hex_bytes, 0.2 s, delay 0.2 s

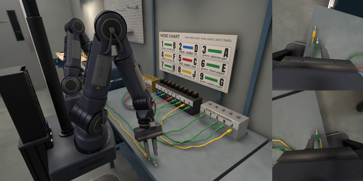R 30 524 515, 11 94 -32, -94 -1 -34, 22. L -294 523 1114, -21 94 26, 78 0 63, 22. Base. Camera 575, -3 41 91, 100 7 0

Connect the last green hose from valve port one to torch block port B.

7D27EF8B98078017BFCCC7D782C848907807879CCC800800800
